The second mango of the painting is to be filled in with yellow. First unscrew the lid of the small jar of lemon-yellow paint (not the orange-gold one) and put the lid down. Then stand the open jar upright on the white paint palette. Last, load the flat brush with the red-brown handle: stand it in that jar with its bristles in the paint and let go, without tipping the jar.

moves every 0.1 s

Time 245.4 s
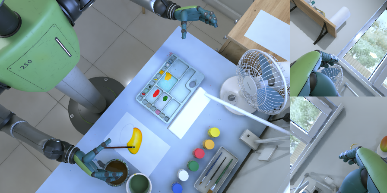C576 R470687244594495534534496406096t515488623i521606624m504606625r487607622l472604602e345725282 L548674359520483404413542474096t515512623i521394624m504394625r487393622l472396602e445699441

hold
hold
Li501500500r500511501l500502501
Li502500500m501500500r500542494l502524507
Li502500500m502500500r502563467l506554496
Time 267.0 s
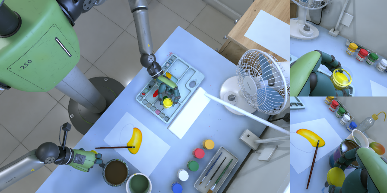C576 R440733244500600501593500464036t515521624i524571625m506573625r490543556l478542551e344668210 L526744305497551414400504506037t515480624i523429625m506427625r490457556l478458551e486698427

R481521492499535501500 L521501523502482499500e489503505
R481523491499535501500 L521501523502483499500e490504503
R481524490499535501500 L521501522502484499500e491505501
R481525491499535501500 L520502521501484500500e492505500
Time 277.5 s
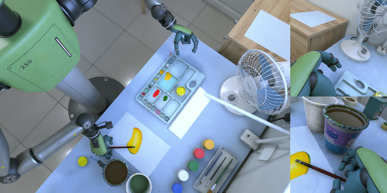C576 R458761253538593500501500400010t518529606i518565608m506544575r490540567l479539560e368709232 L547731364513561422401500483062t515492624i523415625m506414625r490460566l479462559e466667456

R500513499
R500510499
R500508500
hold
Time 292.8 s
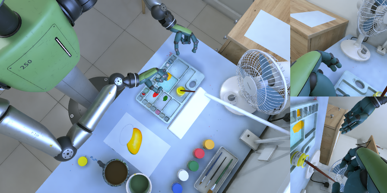C576 R521725321582537456550493587019t517523607i517570607m506543574r490540566l479539560e420706252 L547731364513561422401500483062t515492624i523415625m506414625r490460566l479462559e466667456

done
